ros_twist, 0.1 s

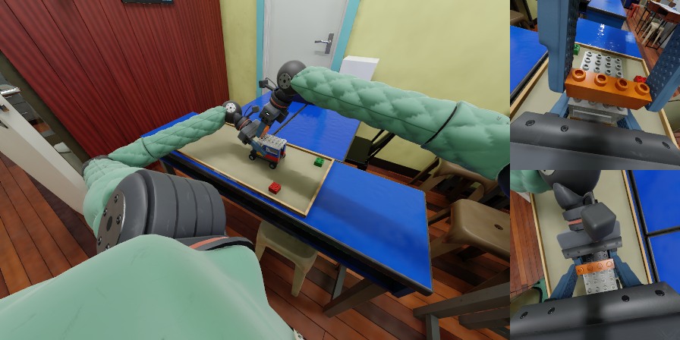R 463 527 887, -15 39 -91, 93 36 0, 63. L 472 503 812, 31 -81 -50, -93 -36 0, 63. Camera 105 76 1214, 42 60 -68, 82 -58 0

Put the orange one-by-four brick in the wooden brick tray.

right_twist: {linear: {x: 0.006, y: -0.047, z: 0.003}, angular: {x: 0.00, y: 0.00, z: 0.00}}
right_gripper: {position: 0.056}
left_twist: {linear: {x: 0.000, y: 0.000, z: 0.000}, angular: {x: 0.00, y: 0.00, z: 0.00}}
left_gripper: {position: 0.057}
